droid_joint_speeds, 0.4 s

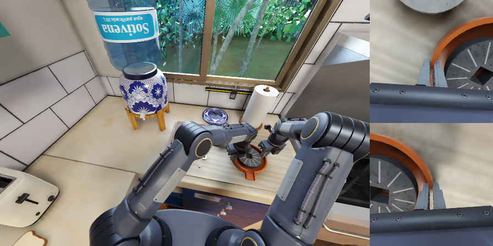R joints 4 40 -26 85 -2 50 -37, 501 -397 39, 0 0 -100, 25 -97 0, 6. L joints -45 76 0 53 -16 67 68, 463 -219 39, 0 1 -100, 25 -97 -1, 6. Torso joints 578. Base. Camera 56 6 695, 70 8 -71, 12 -99 0

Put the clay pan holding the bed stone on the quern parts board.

[0.02, 0.03, 0.01, -0.01, 0.01, -0.03, -0.01, 1.00, 0.00, 0.03, 0.00, 0.00, 0.00, -0.03, 0.01, 1.00, -0.001, 0.000, 0.000, 0.000]
